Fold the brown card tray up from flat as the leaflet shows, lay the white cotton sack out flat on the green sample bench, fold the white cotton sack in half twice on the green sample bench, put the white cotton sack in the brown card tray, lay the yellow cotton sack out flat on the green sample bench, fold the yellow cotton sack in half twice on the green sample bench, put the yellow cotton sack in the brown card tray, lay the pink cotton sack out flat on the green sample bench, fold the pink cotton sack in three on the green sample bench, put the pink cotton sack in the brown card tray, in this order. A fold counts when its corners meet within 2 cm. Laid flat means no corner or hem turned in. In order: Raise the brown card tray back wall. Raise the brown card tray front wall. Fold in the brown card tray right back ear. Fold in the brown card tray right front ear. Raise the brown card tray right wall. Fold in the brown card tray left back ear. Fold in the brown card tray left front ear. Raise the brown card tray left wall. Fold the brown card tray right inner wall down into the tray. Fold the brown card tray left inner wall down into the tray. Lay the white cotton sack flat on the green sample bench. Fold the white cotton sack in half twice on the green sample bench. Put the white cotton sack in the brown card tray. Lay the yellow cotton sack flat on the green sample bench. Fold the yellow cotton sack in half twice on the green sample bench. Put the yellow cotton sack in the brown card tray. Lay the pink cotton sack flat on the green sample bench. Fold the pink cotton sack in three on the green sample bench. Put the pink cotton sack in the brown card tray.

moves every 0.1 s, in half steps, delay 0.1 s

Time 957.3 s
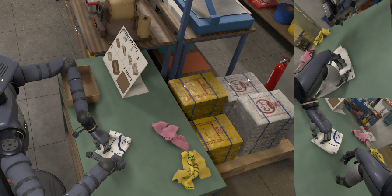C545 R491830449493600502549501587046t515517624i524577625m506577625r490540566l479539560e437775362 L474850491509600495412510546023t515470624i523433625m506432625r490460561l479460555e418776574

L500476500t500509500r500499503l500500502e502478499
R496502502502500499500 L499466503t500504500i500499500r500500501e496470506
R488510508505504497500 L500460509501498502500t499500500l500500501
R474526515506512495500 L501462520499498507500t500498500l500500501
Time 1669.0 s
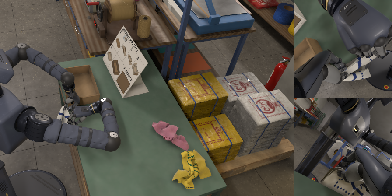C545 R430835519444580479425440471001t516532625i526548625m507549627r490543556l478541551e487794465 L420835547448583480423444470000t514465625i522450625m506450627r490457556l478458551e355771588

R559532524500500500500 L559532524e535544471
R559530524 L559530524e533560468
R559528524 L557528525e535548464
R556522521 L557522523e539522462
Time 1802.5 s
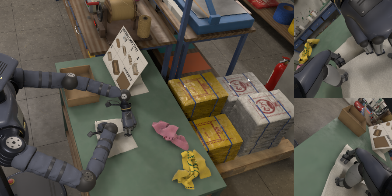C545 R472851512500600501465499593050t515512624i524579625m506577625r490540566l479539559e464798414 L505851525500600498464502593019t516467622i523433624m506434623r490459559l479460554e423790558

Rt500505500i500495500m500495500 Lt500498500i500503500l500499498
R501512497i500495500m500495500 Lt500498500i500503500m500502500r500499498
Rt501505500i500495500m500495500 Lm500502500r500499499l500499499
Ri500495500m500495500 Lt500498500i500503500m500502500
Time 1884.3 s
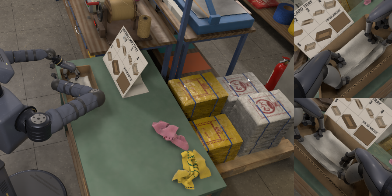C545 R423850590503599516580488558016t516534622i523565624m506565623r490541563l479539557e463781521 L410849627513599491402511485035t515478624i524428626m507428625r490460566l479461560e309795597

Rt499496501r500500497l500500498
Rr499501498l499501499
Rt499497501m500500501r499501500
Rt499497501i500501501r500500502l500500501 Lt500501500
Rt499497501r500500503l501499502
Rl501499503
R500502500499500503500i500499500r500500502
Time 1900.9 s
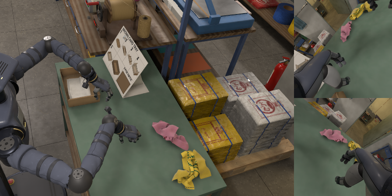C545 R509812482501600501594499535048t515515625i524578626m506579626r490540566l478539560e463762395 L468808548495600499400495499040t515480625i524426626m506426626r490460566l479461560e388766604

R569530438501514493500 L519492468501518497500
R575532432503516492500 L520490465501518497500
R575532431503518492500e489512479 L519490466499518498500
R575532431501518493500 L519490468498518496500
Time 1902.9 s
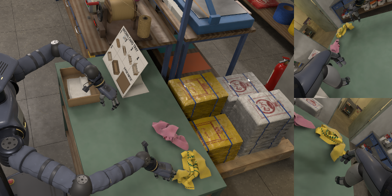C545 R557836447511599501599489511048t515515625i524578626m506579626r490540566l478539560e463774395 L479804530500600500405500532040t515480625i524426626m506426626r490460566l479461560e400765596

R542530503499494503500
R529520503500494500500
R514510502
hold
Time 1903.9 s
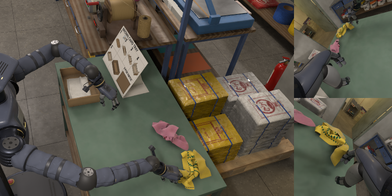C545 R565842448509600502598491516048t515515625i524578626m506579626r490540566l478539560e467780407 L479804530500600500405500532040t515480625i524426626m506426626r490460566l479461560e400765596

hold
hold
R509502509500492500500t500501500i500499500m500499500
R518508518500484500500
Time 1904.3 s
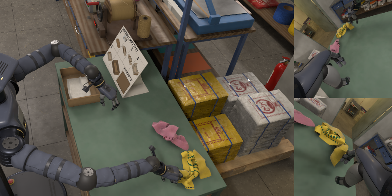C545 R566842447509600502598491516048t515515625i524578626m506579626r490540566l478539560e467780406 L479804530500600500405500532040t515480625i524426626m506426626r490460566l479461560e400765596

R525514523500478500500
R527520522499478498500
R516526514499486498500
R505530504499494498500
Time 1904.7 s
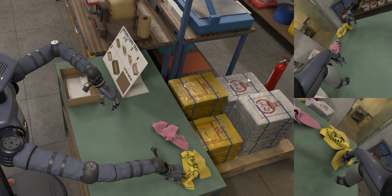C545 R570844451509600503596491528047t515516625i524577626m506578626r490540566l478539560e469784418 L479804530500600500405500532040t515480625i524426626m506426626r490460566l479461560e400765596

R500524500
R500518500
R500510500
R500504500
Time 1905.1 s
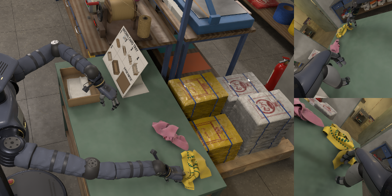C545 R571850452509600503594490532046t515516625i524577626m506578626r490540566l478539560e469788424 L478804530500600500405500532040t515480625i524426626m506426626r490460566l479461560e400765596

hold
hold
hold
hold
R499500503500504500500
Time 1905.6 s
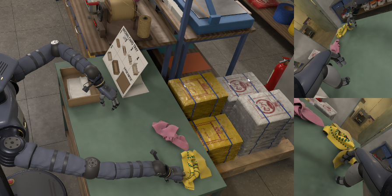C545 R571850452509600503594490532046t515516625i524577626m506578626r490540566l478539560e469788424 L478804530500600500405500532040t515480625i524426626m506426626r490460566l479461560e400765596

R499500503500512500500t500500499
R497500504500518500500
R496500506500522500500
R497498508500524500500e502482499
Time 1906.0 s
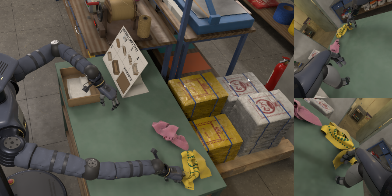C545 R571850453510600502596490525046t515516624i524577626m506578626r490540566l478539560e469787422 L479804530500600500405500532040t515480625i524426626m506426626r490460566l479461560e400765596

R497498508500526500500
R497498508500526500500
R496500506500524500500
R496500506500520500500
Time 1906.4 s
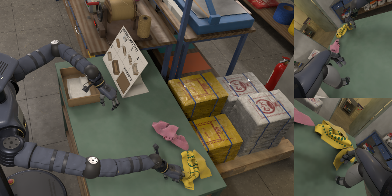C545 R571850454510600500599490506046t515516624i524577626m506578626r490540566l478539560e469784423 L478804530500600500405500532040t515480625i524426626m506426626r490460566l479461560e400765596

R497500504500514500500
R499498503500508500500
hold
hold
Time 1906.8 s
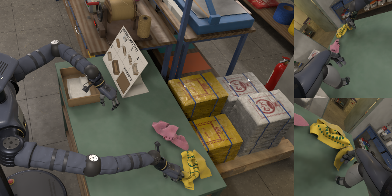C545 R570850455510599499599490495046t515516624i524577626m506578626r490540566l478539560e470784425 L479804530500600500405500532040t515480625i524426626m506426626r490460566l479461560e400765596

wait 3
R500502500
R497502499
hold
hold
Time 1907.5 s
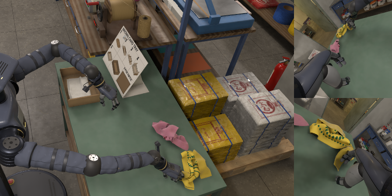C545 R570850455510600499599490495046t515516624i524577626m506578626r490540566l478539560e470784425 L479804530500600500405500532040t515480625i524426626m506426626r490460566l479461560e400765596

R500500500
hold
R500502500499500498500
R500504500499500494500
R500506500501500493500
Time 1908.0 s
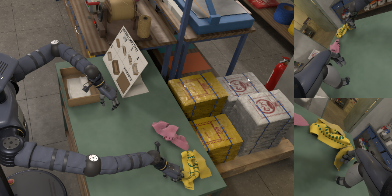C545 R570850455511599499599489495046t515516624i524577626m506578626r490540566l478539560e470784424 L479804530500600500405500532040t515480625i524426626m506426626r490460566l479461560e400765596

R500508500t500501501
R500510500
hold
hold
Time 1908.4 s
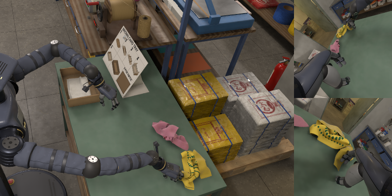C545 R570850455514599500599486495046t515516624i524577626m506578626r490540566l478539560e469783423 L478804530500600500405500532040t515480625i524426626m506426626r490460566l479461560e400765596

R502510499499500498500
hold
hold
Rt500505500i500495500m500495500
hold
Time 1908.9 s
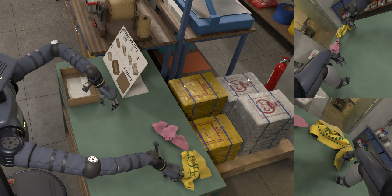C545 R570850455514599499599486495046t515516625i524577626m506578626r490540566l478539560e469783422 L478804530500600500405500532040t515480625i524426626m506426626r490460566l479461560e400765596

Ri500494500m500495500
Rt500506500i500494500m500495500
Ri500494500m500495500
Rt500506500i500494500m500494500
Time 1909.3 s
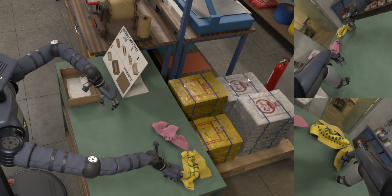C545 R570850455514599499599486495035t515520625i524569626m506570626r490540566l478539560e469783422 L478804530500600500405500532040t515480625i524426626m506426626r490460566l479461560e400765596

Rt500506500i500494500m500494500
Rt500507500i500494500m500494500
Rt501507500i500494500m500494500
Rt500507500i500494500m500494500
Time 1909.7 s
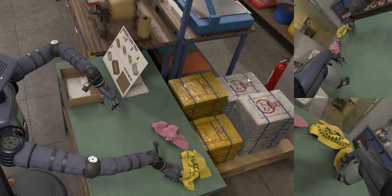C545 R570850455514599499599486495022t515525625i524561626m506563626r490540566l478539560e469783422 L478804530500600500405500532040t515480625i524426626m506426626r490460566l479461560e400765596

Rt500507500i500494500m500494500
Rt500507499i500494499m500494499
Rt500507499i500493499m500494499
Rt500507500i500494500m500495500
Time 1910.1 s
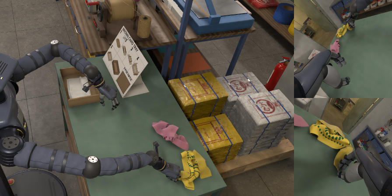C545 R570850455514599499599486495007t515533625i524554625m506555625r490540566l478539560e469783422 L478804530500600500405500532040t515480625i524426626m506426626r490460566l479461560e400765596

Rt500505500m500496500
R500508500t500505500i499495499m500496500
Rt500506500m500495500
Rt500506500
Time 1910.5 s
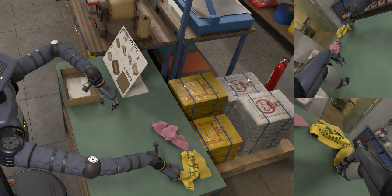C545 R570850455514599499599486495000t515539625i524549625m506550625r490540566l478539560e469784422 L478804530500600500405500532040t515480625i524426626m506426626r490460566l479461560e400765596

Rt500507500
R502510499i500499500m500498499
Rt501508497i499496499m500496498r500500499l501500499
Rt501515495i498494497m500493496r500500497l501500497
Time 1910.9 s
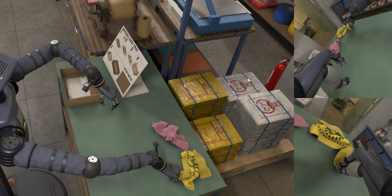C545 R570850455514599499599486495000t514540626i524548625m506549626r490540566l478539560e469784423 L478804530500600500405500532040t515480625i524426626m506426626r490460566l479461560e400765596

R501508497t502516494i498493497m499492496
Rr500500497l501500497
R502508499r500500497l501500498
Ri497494498r500500497l500500498
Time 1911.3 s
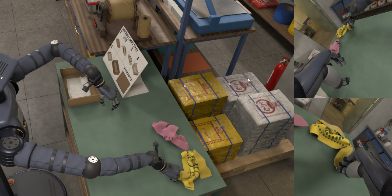C545 R570851455514599499599486495000t515543625i525548625m506549626r490540562l479540556e469784422 L478804530500600500405500532040t515480625i524426626m506426626r490460566l479461560e400765596

R500508500r500500497l500500498
Rr500500497l500500498
Rl500501498
Rr500501498l500501498
Rl500501498
hold
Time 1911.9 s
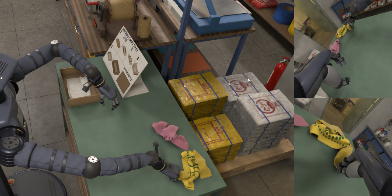C545 R570851455514599499599486495000t515543625i525548625m506549626r490540558l479541552e469784422 L478804530500600500405500532040t515480625i524426626m506426626r490460566l479461560e400765596

Rr499501499l500501499
hold
Rr500501499
Rr500502499
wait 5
R500506500t502520493i496491496m499490494
R499504498t503525490i495489495m499487493
R497496499t503525490m500487493
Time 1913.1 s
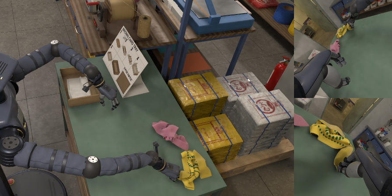C545 R570851455514599499599486495000t514543625i524547625m505548626r490543556l478542551e469784422 L478804530500600500405500532040t515480625i524426626m506426626r490460566l479461560e400765596

R490476498t504524490i496488495
R479454499i497486494
R471440497
R470438498t503525489
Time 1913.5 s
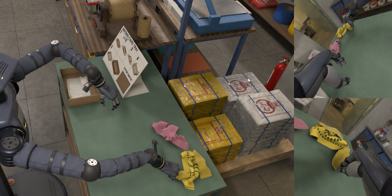C545 R567844455514599499599486495000t514543625i518551626m506546625r490543556l478542551e469780417 L479804530500600500405500532040t515480625i524426626m506426626r490460566l479461560e400765596

R477448498
R485464501t501501499i506500500m500505500r500499503l501499503
R491482500r500498506l501498505
Rr500498507l501498506
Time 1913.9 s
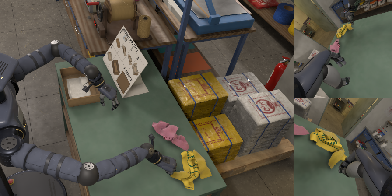C545 R562834455515599499599485495000t515542625i521550625m506548625r490542558l479541553e468773408 L479804530500600500405500532040t515480625i524426626m506426626r490460566l479461560e400765596

R500498500t500504499i501499500m500501500r500499505
Rt501510496i499497498m500497498r500500502
Rr500500499l500500499
Rt501511496i499495498m500496498
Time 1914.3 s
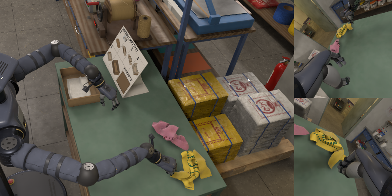C545 R562834454514599499599486495000t515544624i524550625m506549625r490541564l479539557e468773408 L479804530500600500405500532040t515480625i524426626m506426626r490460566l479461560e400765596

Rt502519492i497490496m499492496r500500497l500500498
Rt502520492i497490496r500500497l501501498
Rt501515494i498492497m499494497l501501498
Rt502514494r500501498l500501498
Rt501512495i498493497
Rm501495497
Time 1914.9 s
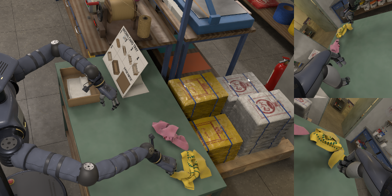C545 R562834455514599499599486495000t515546624i525550626m505549624r490541559l479540554e468773408 L479804530500600500405500532040t515480625i524426626m506426626r490460566l479461560e400765596

Rt501513495i497493497
Rt501514494i497492497m500494497
Rt501513495i498492497m499495497
Rt501512495i498492497
Rt501512495
Rt501513495
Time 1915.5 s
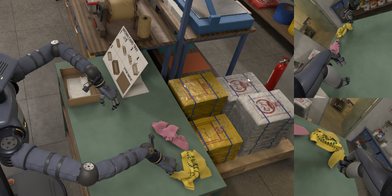C545 R562834455514599499599486495000t516546624i525551626m506549624r490542559l478541553e468773408 L479804530500600500405500532040t515480625i524426626m506426626r490460566l479461560e400765596

Rt501514494m500494497
Rr500501499
hold
Rt501512495m500495497
hold
hold
Rt500512495i497493497m499495498
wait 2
Ri498492497m499495497
Rt501513495
Rm500494497
Rt501514494
Rt501512495m500495497
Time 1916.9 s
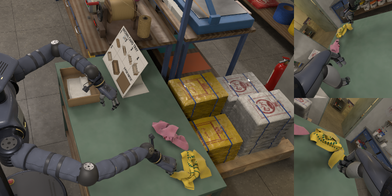C545 R562834455514599499599486495000t516546624i525551626m506549624r490542558l478541553e468773408 L479804530500600500405500532040t515480625i524426626m506426626r490460566l479461560e400765596

Rt500509496i498493497m499496498
Rr500499501
Rt500511495i497493497
Rt501515494i496491497m499494497
Rt501516493i496491496m499493496r499501499
Rt501515494m500494497l500500499
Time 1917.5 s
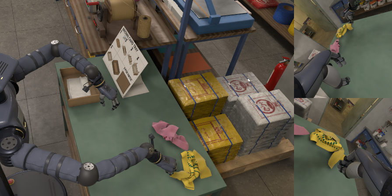C545 R562834455514599499599486495000t516546623i524551626m506548624r490541559l478541553e468773408 L479804530500600500405500532040t515480625i524426626m506426626r490460566l479461560e400765596

Rt501512495i498492496m500495497
Rt502515494i498490496m500494497
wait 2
Rt500510496i497492497m499496498
Rt500509497i497493498l501500500
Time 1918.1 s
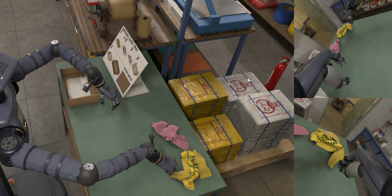C545 R562834455514599499599486495000t516547623i525551626m506548625r490542558l478541552e468773408 L479804530500600500405500532040t515480625i524426626m506426626r490460566l479461560e400765596

Rt500509496i497493497r500500501l501500501
Rt500509496m500497498
Rt500507497i498494497m501498498r500499501l500500501
Rt501513495i497491497m500495497
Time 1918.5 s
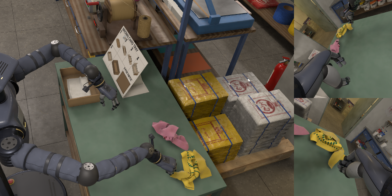C545 R562834455514599499599486495000t516547623i524552626m505548624r490542559l479541553e468773408 L479804530500600500405500532040t515480625i524426626m506426626r490460566l479461560e400765596

Rt501516493i497489496m500493496r500500499
Rt501514494i497489496m499494497l500501499
Rt500509496i498492497m500496498
Rl501500500
Rt501510496m500496498
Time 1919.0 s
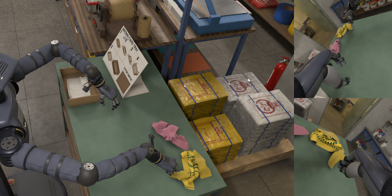C545 R562834455514599499599486495000t516547623i524552626m506548624r490542558l478541553e468773408 L479804530500600500405500532040t515480625i524426626m506426626r490460566l479461560e400765596

Rr500500501
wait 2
B500500506
B500500521
R500500504 L499500503 B500500538
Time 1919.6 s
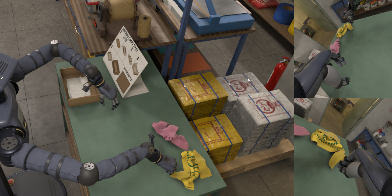C545 R563834457514599499599486496000t516547623i524552626m506548624r490542559l479541553e468773408 L478804532500600500405500531040t515480625i524426626m506426626r490460566l479461560e399765596

B500500546
R497498508 B500500541
B500500526
R501500493
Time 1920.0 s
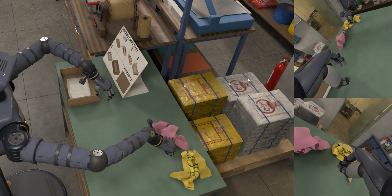C545 R563834485514599501599486508000t516547623i524552626m506548624r490542559l479541553e475773423 L470804548500600500402500519040t515480625i524426626m506426626r490460566l479461560e384765601

R503502487 L503498492
hold
hold
hold
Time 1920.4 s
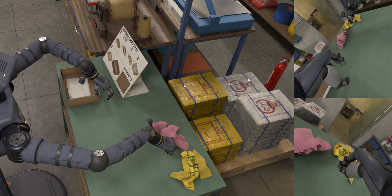C545 R563834484514599501599486509000t516547623i524552626m506548624r490542559l479541553e476773425 L470804547500600500402500519040t515480625i524426626m506426626r490460566l479461560e382765602

hold
hold
hold
R501500497
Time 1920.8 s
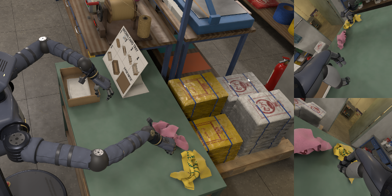C545 R563834484514599501599486509000t516547623i524552626m506548624r490542559l479541553e476773425 L469804548500600500402500519040t515480625i524426626m506426626r490460566l479461560e382765602

R507504483501504502500t500506497i498496498m500500499l500500501
R514508461501508506500t499490500i500508500m500513501r500500502
R524514436503512510500t499474501i501521500m501526502r500498506l501497503
R532518418504514512500t499471502i500523500m501522502l501498504
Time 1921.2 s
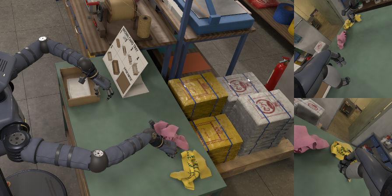C545 R565835479511599501599489505000t516543623i524556626m506554624r490542560l478541554e476773424 L469804548500600500402500519040t515480625i524426626m506426626r490460566l479461560e382765602

R534520413505516513500t499477501i499518499m500518500r500499504
R531522419504516512500r500500502l500500502
R521526444502510508500
R511532469500506504500l500500501
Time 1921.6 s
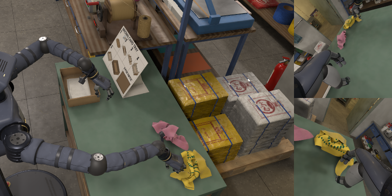C545 R571840461502600504600498493047t515516625i524577625m507577625r490540566l479538558e476777423 L470804548500600500402500519040t515480625i524426626m506426626r490460566l479461560e382765602

R505534488l500501501
R501536497
R499530503
R500522500
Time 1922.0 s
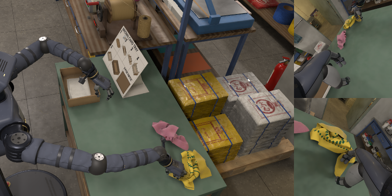C545 R572848458501600504600499492048t515515625i523578625m506578625r490540566l478539559e476782426 L470804548500600500402500519040t515480625i524426626m506426626r490460566l479461560e382765602

R500510500
hold
hold
R500502500
hold
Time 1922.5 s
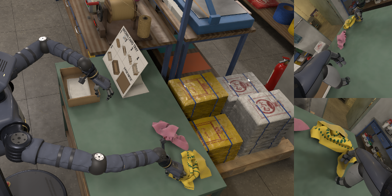C545 R572850458501600503600499492048t515515625i523578625m506578625r490540566l478539559e475783427 L469804548500600500402500519040t515480625i524426626m506426626r490460566l479461560e382765602

Rm500501501
R497504499500500496500
R497504499499500489500
R500504500
R500504500
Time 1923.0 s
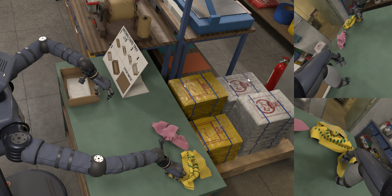C545 R572850458506600503599494492048t515515625i523578625m506578625r490540566l478539559e475783424 L469804548500600500402500519040t515480625i524426626m506426626r490460566l479461560e382765602

R500504500
R500504500
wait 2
Rt500505500i500495500m500495500
hold
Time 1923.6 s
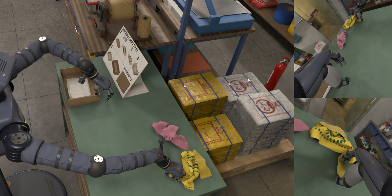C545 R572850458507600503599494492048t515515625i523578625m506578625r490540566l478539559e475783424 L469804548500600500402500519040t515480625i524426626m506426626r490460566l479461560e382765602

Rt500505500m500495500
Rt500505500i500496500m500495500
R500506500i500496500m500495500
Rt500505500i500496500m500495500
